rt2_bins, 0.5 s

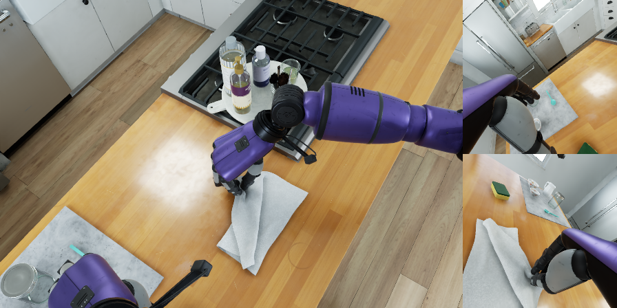R 949 -287 41, 3 0 -100, 57 82 2, 0, tips 27 69 219, 37 93 221, 7 90 219, -22 88 213, -48 92 192. L 907 142 311, 0 0 -100, -100 0 0, 168, tips 26 18 216, 37 -182 218, 7 -183 219, -22 -184 213, -49 -181 180. Camera 615 90 1060, 35 -38 -85, -82 -57 -9

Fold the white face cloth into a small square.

0 99 124 169 136 109 77 255 128 128 128 128 128 128 128 128 128 128 128 128 128 128 128 128 128 128 128 128 128 0 128 128 128 128 128 128 128 128 128 128 128 128 128 128 128
